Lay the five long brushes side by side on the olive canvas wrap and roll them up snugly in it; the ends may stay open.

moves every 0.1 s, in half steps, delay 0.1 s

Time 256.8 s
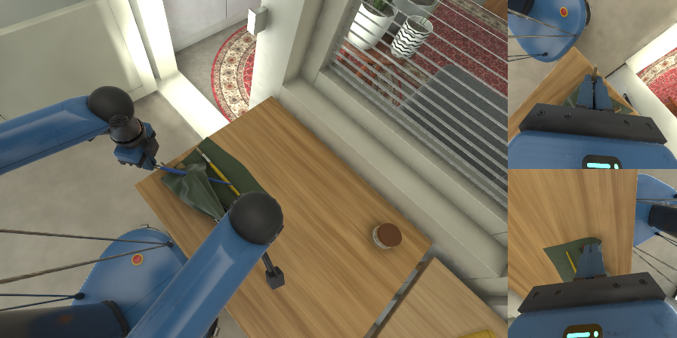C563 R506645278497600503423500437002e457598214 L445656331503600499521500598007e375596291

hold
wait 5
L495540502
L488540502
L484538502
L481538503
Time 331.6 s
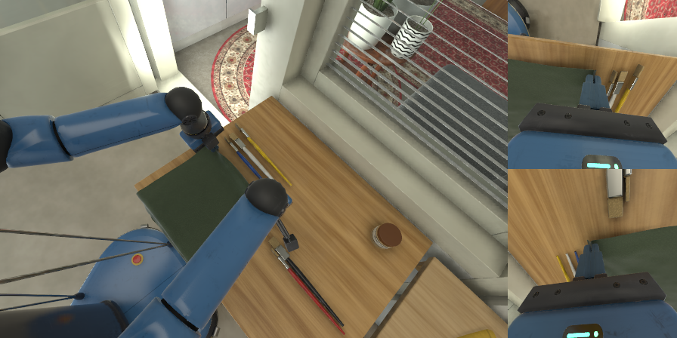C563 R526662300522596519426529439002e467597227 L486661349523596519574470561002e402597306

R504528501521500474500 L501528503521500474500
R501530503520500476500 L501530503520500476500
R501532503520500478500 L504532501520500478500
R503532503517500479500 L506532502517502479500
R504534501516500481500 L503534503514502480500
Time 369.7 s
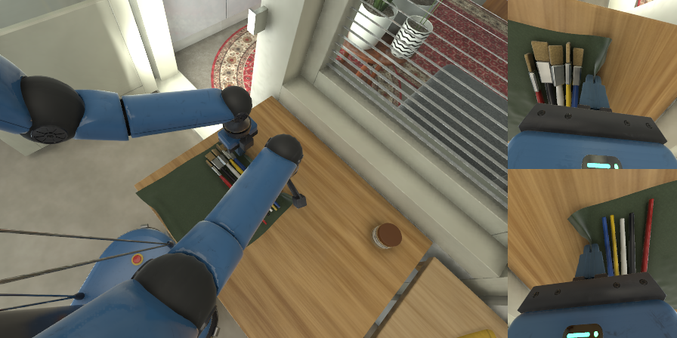C563 R530667320509599509424512436002e483587252 L506666349511599508577487563002e429587316

R519538516506500491500 L518538515507500492500
R518540514507500494500 L518540515505500493500
R516542513507500494500 L518540515505500493500
R516540513505500493500 L516540513505500493500
R515540512505502493500 L515540512505500493500
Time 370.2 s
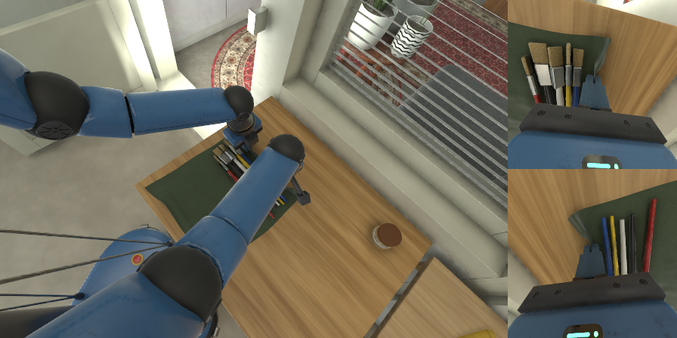C563 R535667324516598514425521437002e484586254 L511666353517598513576478562002e432586317

R513538510504500495500 L513538511504500495500
R512538509504500495500 L511538511504500495500
R509540506 L510540508
R507542505501500496500 L507540505503498499500
hold
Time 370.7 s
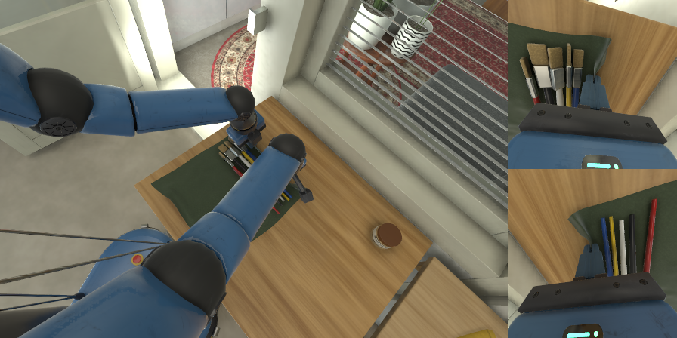C563 R538667327520597517426526439002e485585256 L514666356521596516575473561002e433585318

hold
hold
R498534499503500499500 L500534500501502496500
R498528499506500496500 L498528499505502493500
R497524497504500495500 L496526499504500495500
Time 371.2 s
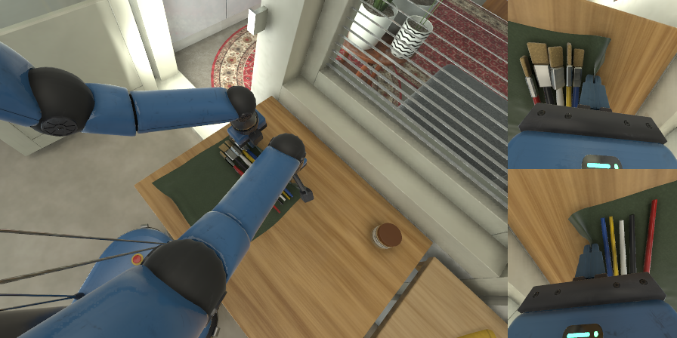C563 R539666327521596518426528439002e485585255 L515665356522596518574472561002e433585318

R497522497504500495500 L495524496504500495500
R495524496504500495500 L495522496504500495500
R495524496504500495500 L491524494503500497500
R494524493 L493524495503500497500
R492524493501500496500 L492524493504500495500
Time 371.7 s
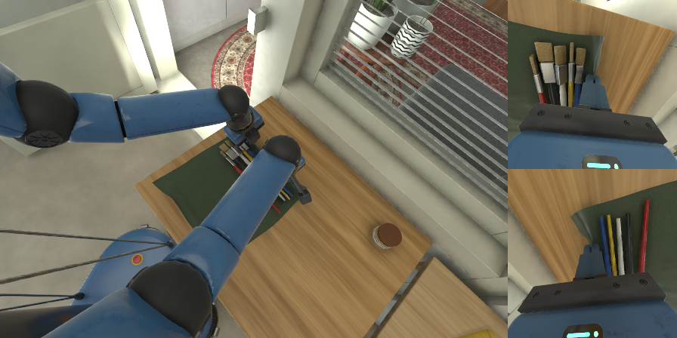C563 R538662326525594522427534440002e481589250 L513661355527594521573466559002e427589315

R490524492504500495500 L490524492504500495500
R490524492504500495500 L488526491503500497500
R490526492504500495500 L488528491503500497500
R488528491 L489528489504500495500
R488530491503500497500 L489530489
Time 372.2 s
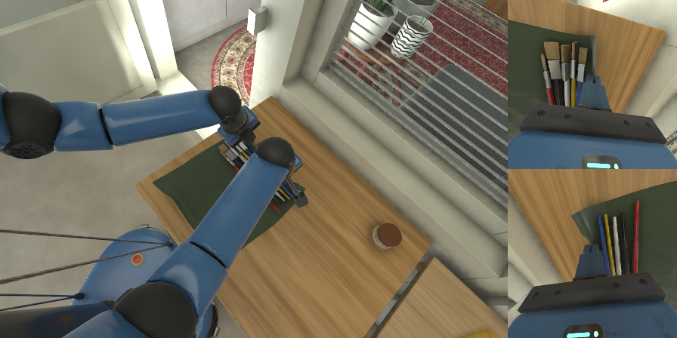C563 R535658324529593525429538441002e476592244 L511657353530592524572462558002e420592311

R489530489504500495500 L490532492503500497500
R488532491 L490534492503500497500
R488534491501500496500 L491534490501500496500
R490536492501500496500 L488536491501500496500
R492538493503500497500 L490536492
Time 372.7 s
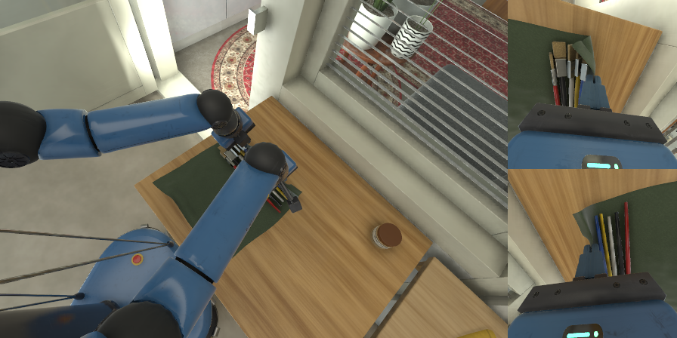C563 R532655321532591527430542442002e472594239 L508655350533591526570458557002e415594309

R493538495 L493538495503500499500
R494538498 L494538498
L498538499501500498500
hold
L500540500
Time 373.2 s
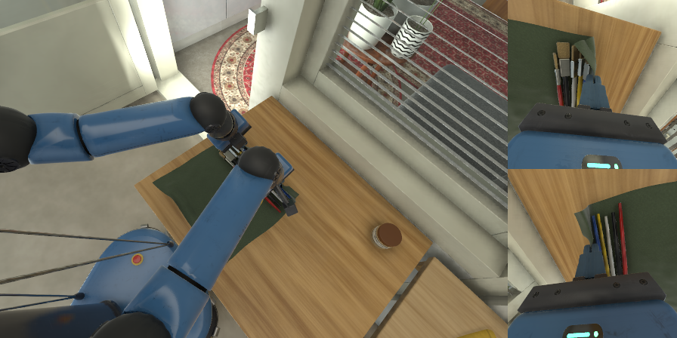C563 R531655320533590528431543442002e471595236 L506654349534590527570456557002e412595307

hold
hold
hold
R498538499501500498500 L498536499501500498500
R499536497503500497500 L498534499503500497500
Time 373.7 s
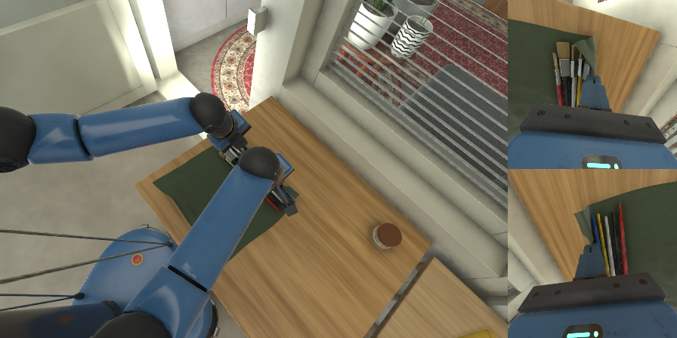C563 R531655320533590528431543442002e471595236 L506654349535590527570456557002e411595307

R497532497504500495500 L498532499503500497500
R497530497 L497532497503500497500
R495530496503500497500 L495532496503500497500
R495532496504500495500 L495532496504500495500
R494534493 L493532495
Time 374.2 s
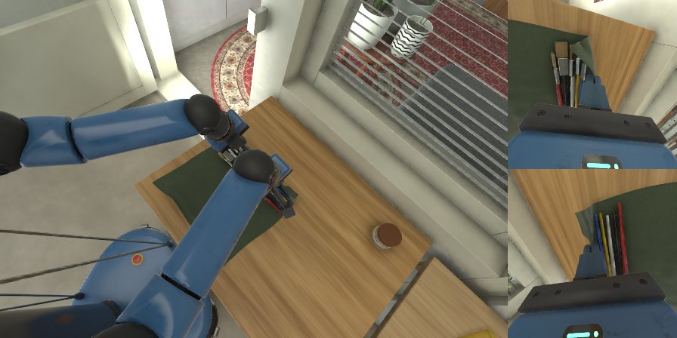C563 R530653319536588531432547444002e469595234 L505652348537588530568452555002e409596306

R493534495503500497500 L491534494501500496500
R493536495504500495500 L492536493503500497500
R494536493 L494538493503500497500
R496536494 L497538497
R497540497 L498540499501500498500
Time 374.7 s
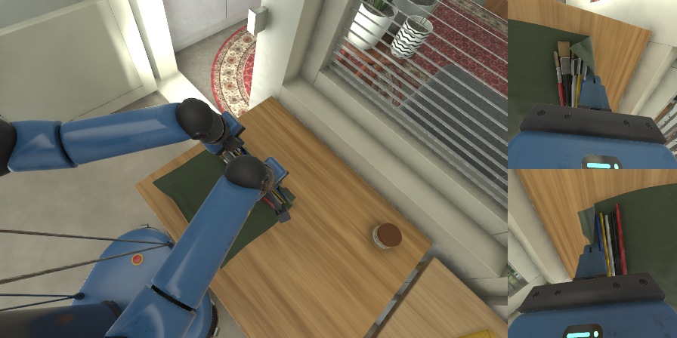C563 R528652318539586533434551445002e467596230 L504651347540586532567449554002e405596305

L498540499
hold
hold
hold
hold
R496538499504500495500 L497536497503500497500
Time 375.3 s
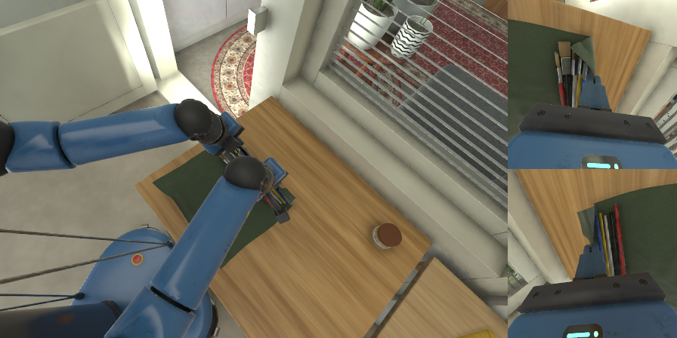C563 R528652318539586533434551445002e466596230 L503651347540586532566448554002e404596304

R493536495506500491500 L495536496505500493500
R490534492507500492500 L492536493508498490500
R488534491508500490500 L488536491508500490500
R488538491509500488500 L489536489509500488500
R490538492509500488500 L490538492509500488500
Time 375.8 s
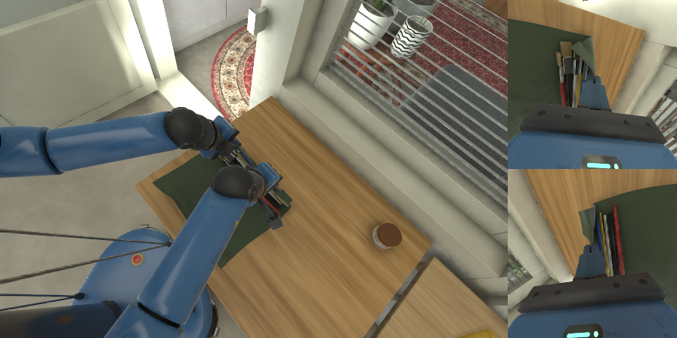C563 R526651316545581537438558448002e463597225 L501650345546581537563441551002e399597303

R490540492509500488500 L490542492509500488500
R490542492508500490500 L488544491508500490500
R491542494507500492500 L491542494507500492500
R495542496506500496500 L495540496504500495500
R498540499
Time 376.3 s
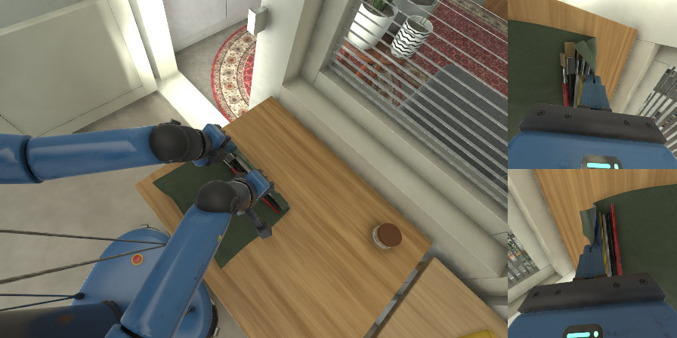C563 R523652314552574543443567453002e460598219 L499651343553573543557432546002e392598300

hold
hold
hold
hold
R495540496501500498500 L495540496503500499500
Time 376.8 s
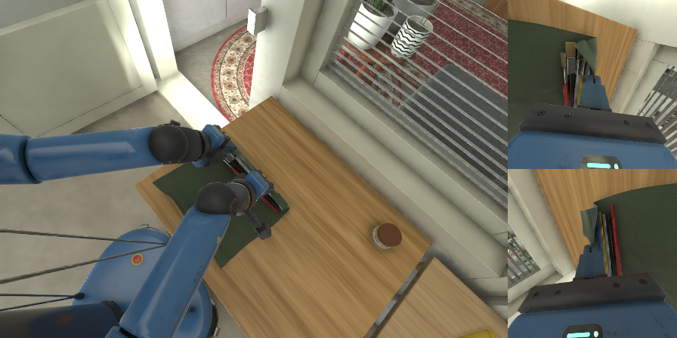C563 R523652314552574544443568453002e460598218 L499651343553573543557432546002e392598300

R492542493501500496500 L492542493503500497500
R488544491505500493500 L488546491505500493500
R487546489507500494500 L489548489505500493500
R487550489505500493500 L487550490504500495500
R489552489504500495500 L487552490504500495500
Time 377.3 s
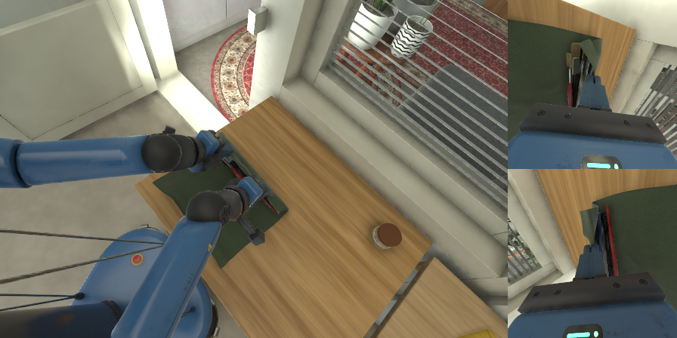C563 R521653312555570546446571455002e458598215 L496652341556570545554428544002e388598300

R488554491503500497500 L488554491504500495500
R488556491503500497500 L488556491503500497500
R490556492503500497500 L490556492503500497500
R491556490503500497500 L490554492501500496500
R492554493502500494500 L492552493501502496500
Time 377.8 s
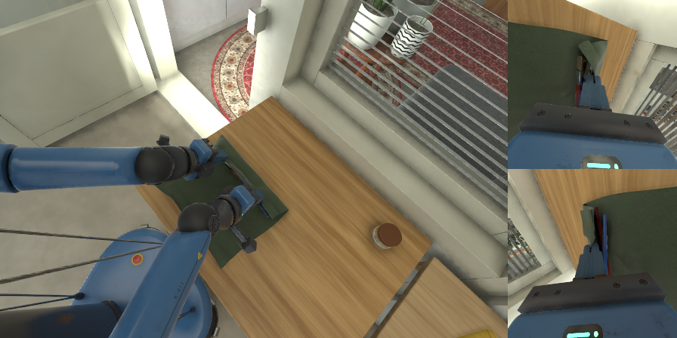C563 R518657310557567548448575458002e457597211 L493657338558566547551425542002e385597299

R494552493 L493550495503500497500
R497546497503500499500 L497546497
L498542499501500498500
hold
hold
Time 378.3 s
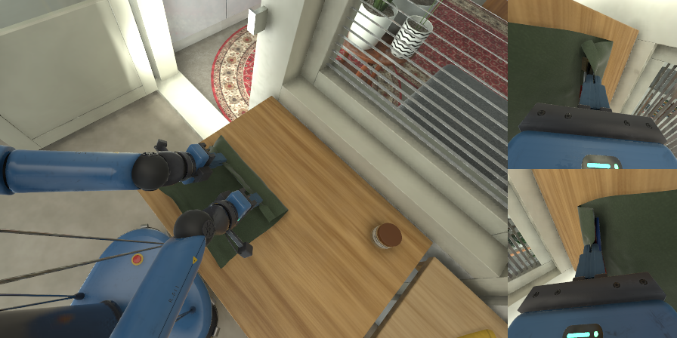C563 R517660308558565549450576459002e457597210 L492659337560564548550423541002e384597299

L500540500
hold
hold
R498542499 L496542499
R497544497500500500514 L493544495500500500514
R497542497500500500513 L495542496500500500513
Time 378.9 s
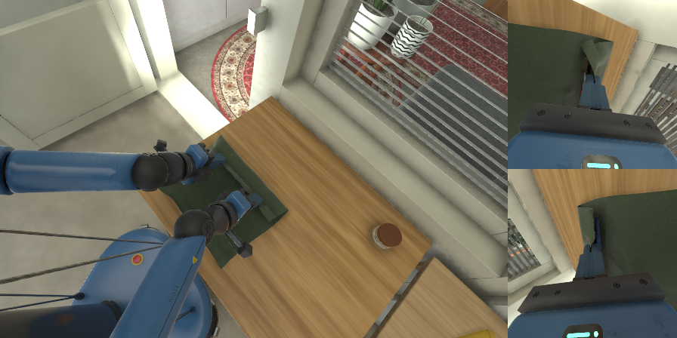C563 R516660308558565549450576459002e457597210 L492659337560564548550423541002e383597299

L498540499
hold
hold
hold
hold
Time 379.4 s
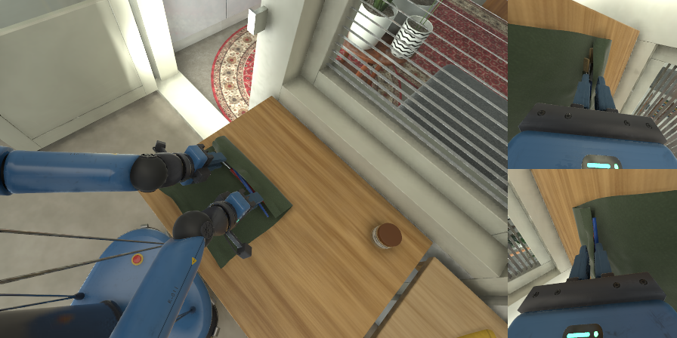C563 R516660308558565549450576459015e457597210 L491659337560564548550423541015e383597299

hold
R498538499 L498538499
R493536495 L495536496
R488532491498500499504 L490532492500500500504
R484530487 L485528488499500502500
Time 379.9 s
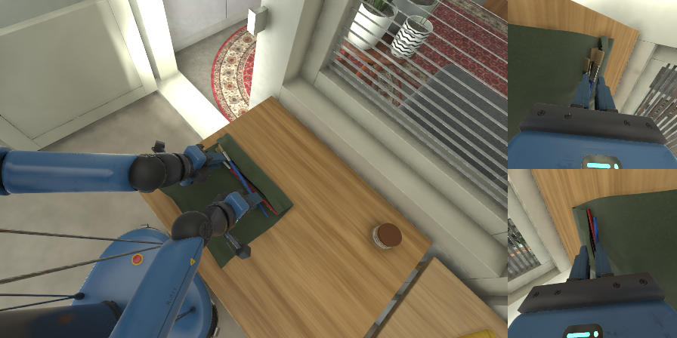C563 R515659307558565549450576459015e456597209 L491659336560564548550423541015e382597299

R479526483497500503503 L481524484499500504503
R475522482494500509500 L476522480494500509500
R472520478490500513505 L474520479489500513505
R472520478487500516500 L474520479485500516500
R475524482484500519500 L476524480484500519500
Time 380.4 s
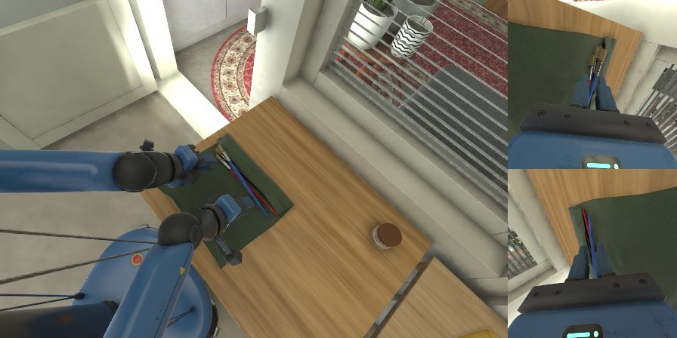C563 R509655302553572545445570454018e455597203 L484654331554571544555430545018e376596299

R482530486485500516500 L483528483487500516500
R488534491489500513500 L489534489490500513500
L496538494
R498538499 L501538498497500501500
hold
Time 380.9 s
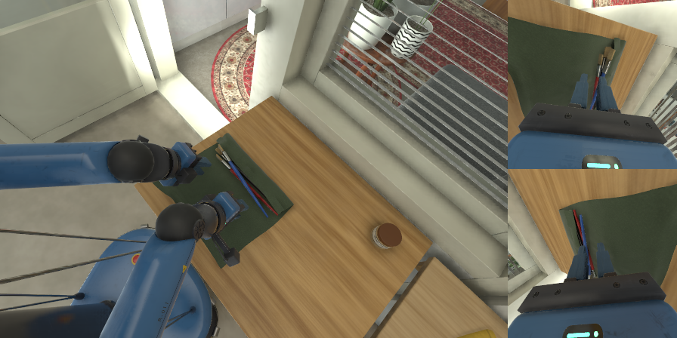C563 R505653299545581537437558448020e455596203 L481652328546581537563441551020e376596298

hold
hold
R511536500496500505504 L500538511496500505504
R519530501492500510500 L501534520492500510500
R527528502488500515500 L505530530488500515500
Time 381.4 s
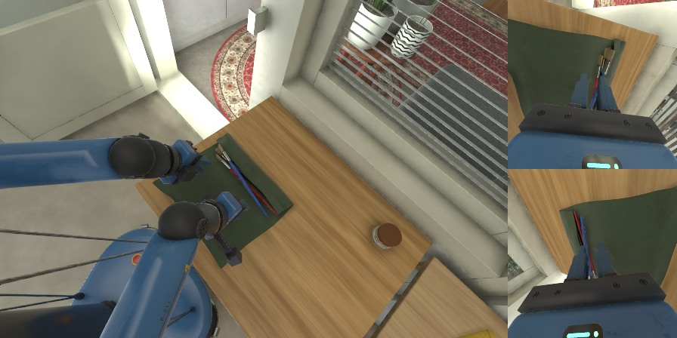C563 R506652299543583536436556447020e455597204 L481651330544583535564444552020e377596298

R534528501486500518500 L508530535486500518506
R542530502483500521500 L509530542483500521500
R546534503480500522504 L509532549482500525500
R551538503480500524500 L511536554480500524500
R555542502479500526500 L511540554480498524504
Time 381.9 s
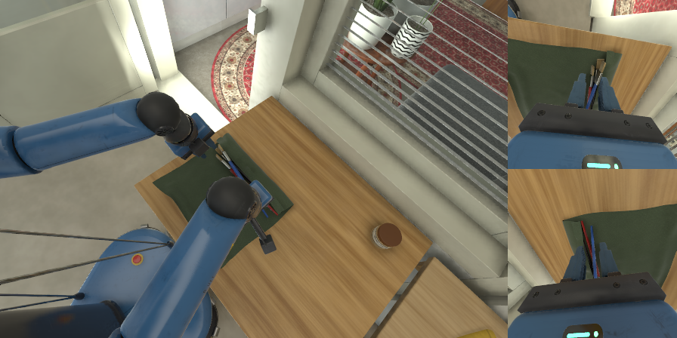C563 R517650300526594522428534440028e459598217 L483649341527594521573465559026e390598300

R552546503480500524500 L510546551482498525500
R548550504480500522503 L511548547482500523500
R539552505482500519500 L510550540484500519500
R533552504486500514500 L506552533487500516500
R523556501489500511500 L503554525490500513500
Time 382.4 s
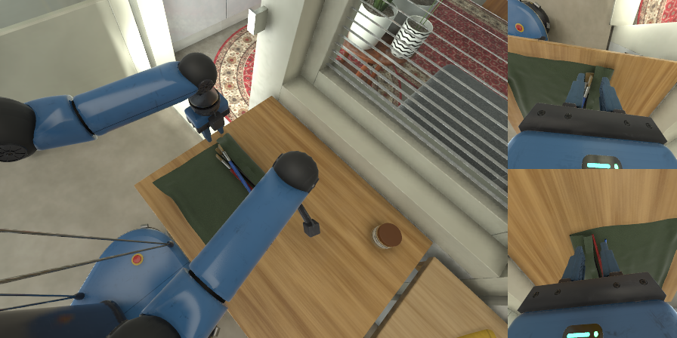C563 R530652301505600505423507436031e474594235 L487651354507600505577492563030e411595311

R513556499493500508500 L502554516494500509505
R504554500496500505500 L501552509496500505500
R502550501499500504500 L500548504
L499546502499500502500
R500540500 L500542500500500500497
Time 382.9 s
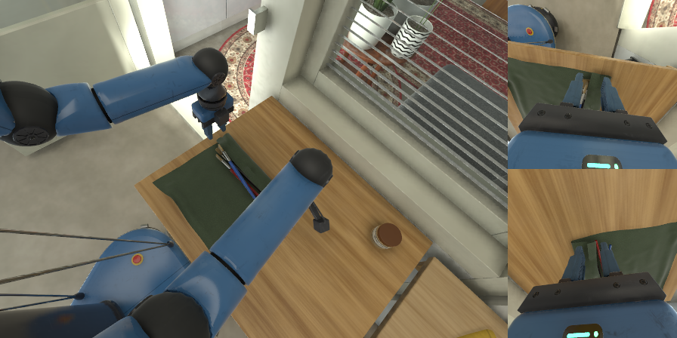C563 R533656301499600500423499436031e481591242 L487655357501600500577500563035e418592317

hold
L500538500500500500500
hold
hold
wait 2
R503548499500500500497 L503552503500500500503
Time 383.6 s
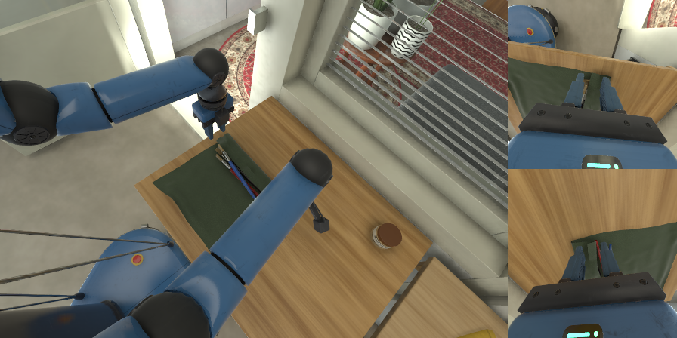C563 R533656301499600500423499436031e481591242 L487655358500600500577500563032e419591317

R503556499 L504564506
R503562499500500500507 L506570507
R502566501 L507572505
R502566501 L503572503500500500503
R502564501 L502568501500500500495
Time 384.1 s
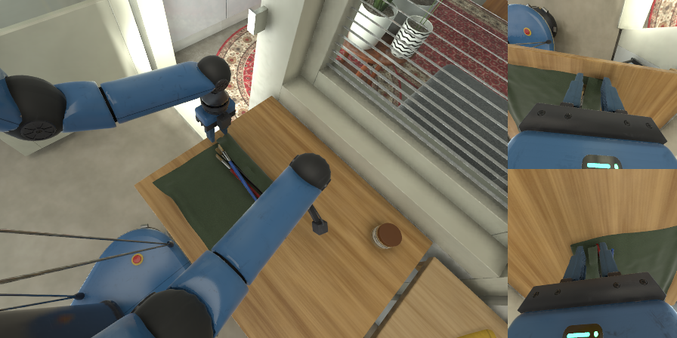C563 R533661301499600500423499436028e482591243 L488661359500600500577500563035e422590319

R500558500 L500560500
R499552502 L500554500
R497546501 L500548500501500498505
R500542500
L500540500500500500500
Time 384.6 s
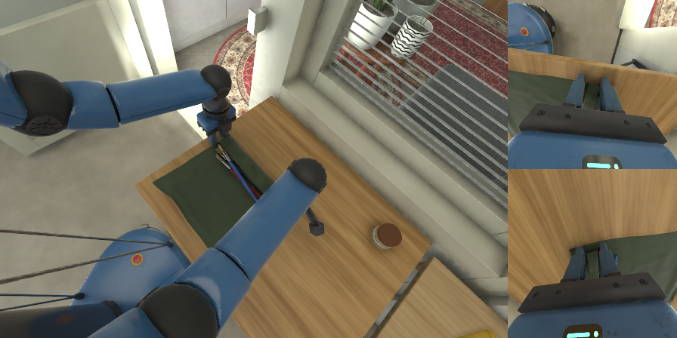C563 R533666301499600500423499436028e483590244 L489667359500600500577500563030e423589320

R500540500
hold
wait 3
R498540499500500500472 L498540499500500500470
hold
hold
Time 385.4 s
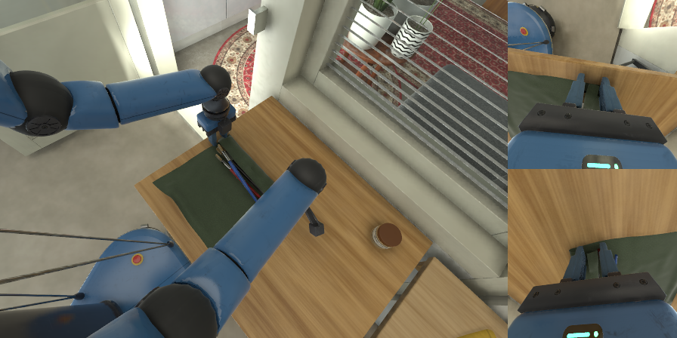C563 R533666301499600500423499436028e483590244 L489667359500600500577500563030e423589320

hold
hold
hold
hold
hold
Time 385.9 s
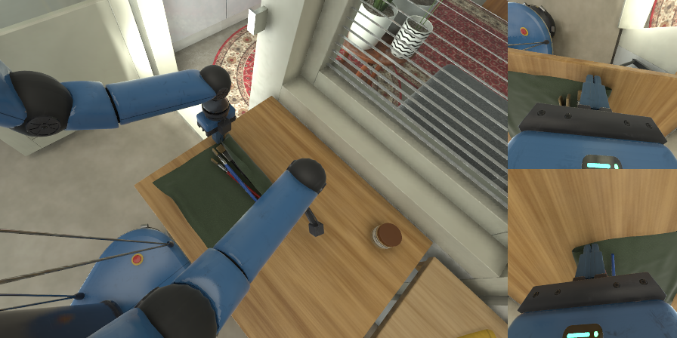C563 R533666301499600500423499436002e483590244 L489667359500600500577500563001e423589320

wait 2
L500538500
R502536501 L500534500
R502532501 L500528500
R504526501 L502522501
R505524504 L502518501
R507524505 L501520503
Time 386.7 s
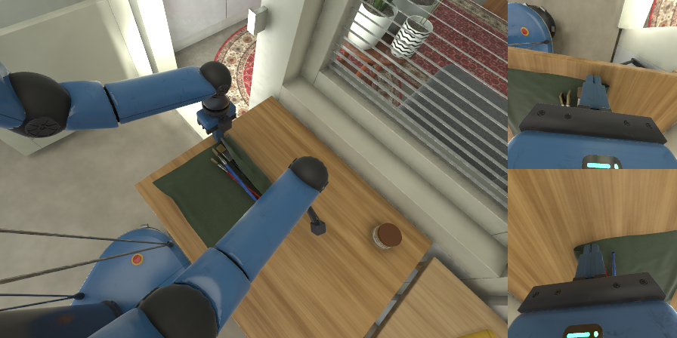C563 R534664302499600500423499436002e483590244 L489664359501600500577500563001e423590320

R507526505 L501524503
R505530504 L502530501
hold
hold
hold
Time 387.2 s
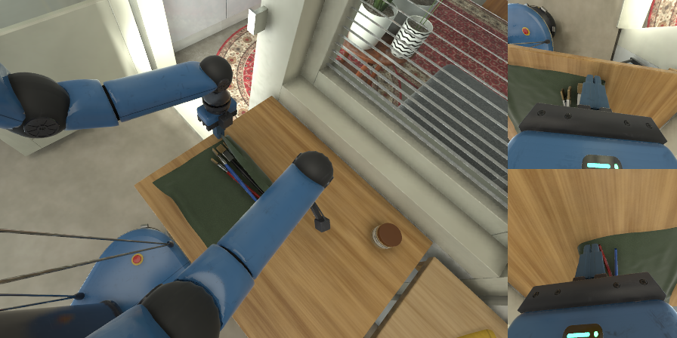C563 R535661303499600500423499436002e484590245 L489661359500600500577500563001e422590319

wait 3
R505530504501500496500 L505528504503500497500
R510520508505500493500 L510516508505500493500
R515518512507500492500 L513514510507500492500
R518520515508500490500 L516518513508500490500
R523524518509500488500 L521524517509500488500
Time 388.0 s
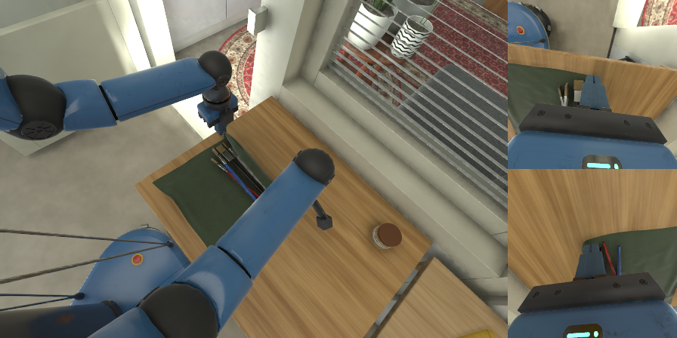C563 R537658304503600503423504436002e483590244 L491657361504600503577495563001e421590319

R524530520509500488500 L524530520509500488500
R528536522511500487500 L527536524511500489500
R527540524512500485500 L527542524511500487500
R526548521512500485500 L528548522512500485500
R524556520512500485500 L524556520513500484500
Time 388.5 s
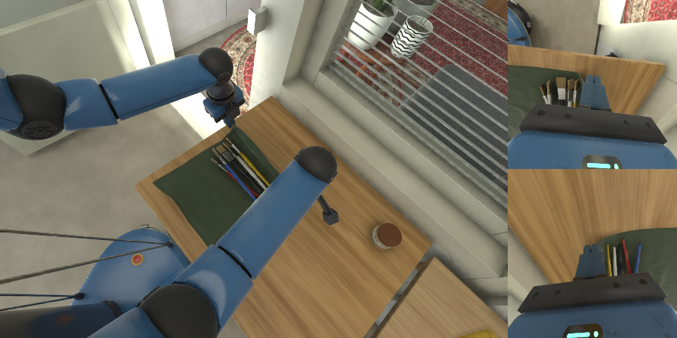C563 R544656310514598513425519437002e483590244 L498655366515598512576481562001e422590319

R522560520512500485500 L524560520513500484500
R521564519512500485500 L521564519512500485500
R521564517509502488500 L521564517509500488500
R520562514507502492500 L518566514507500492500
R516560513504500495500 L513562511
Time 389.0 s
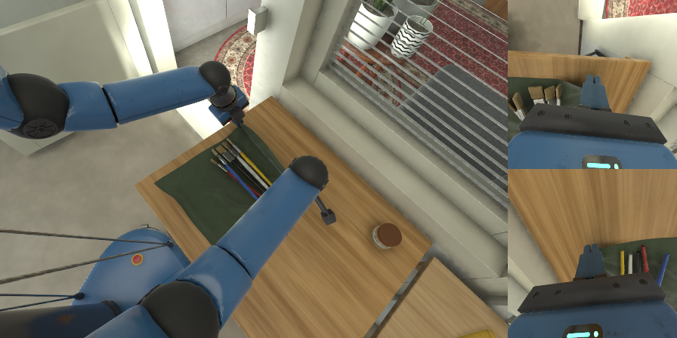C563 R550662315526594522428534440002e484589245 L504661372528594522573465559001e422590319

R512556507 L510556508
R507550505 L508550507
R505546504 L503546503
hold
L500540500
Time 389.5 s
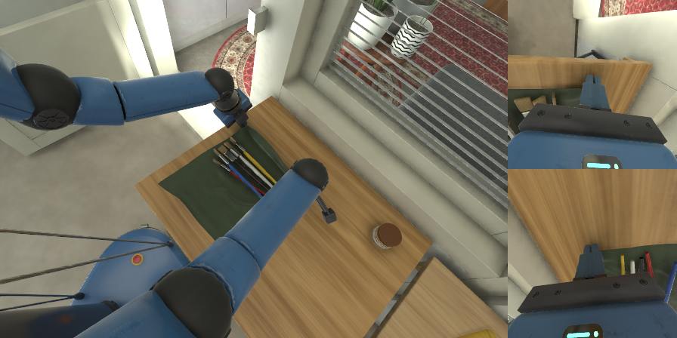C563 R553666318528593524428537441002e487587248 L507665374529593523572463558001e426587322

hold
hold
hold
hold
hold
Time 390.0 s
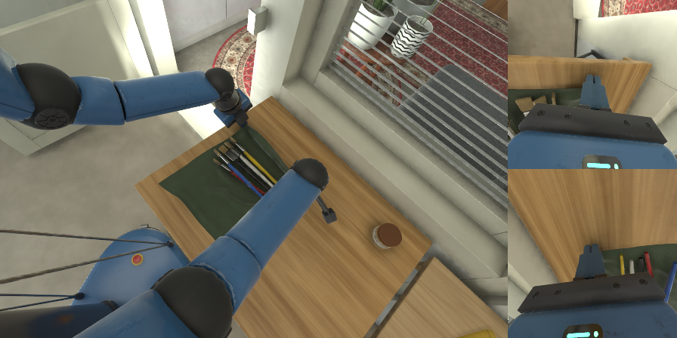C563 R553666318528593524428537441002e487587249 L507665374529593523572463559001e427587322

R500538500500500500516 L498538499500500500516
L498536499
hold
R500538500500500500514 L500538500501500498519
R499532497 L500532500500500500500
